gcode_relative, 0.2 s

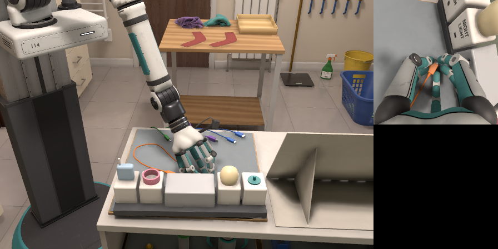R 731 161 886, 65 4 -76, -18 -96 -20, 24, tips 0 -18 147, 18 -6 147, 11 15 147, -12 20 145, -22 -9 145. Base. Camera 1299 -414 1560, -64 56 -53, 67 75 0

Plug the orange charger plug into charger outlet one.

G91 G1 X0.0 Y0.0 Z0.0 A0.0 B0.0 C0.0 S16.8
M100 (thumb) 0.0 1.1 -2.8
M100 (index) -3.8 1.2 -3.7
M100 (middle) -3.0 -3.0 -3.7
M100 (ring) 5.4 -6.8 -2.9
M100 (little) 8.2 3.0 -2.8
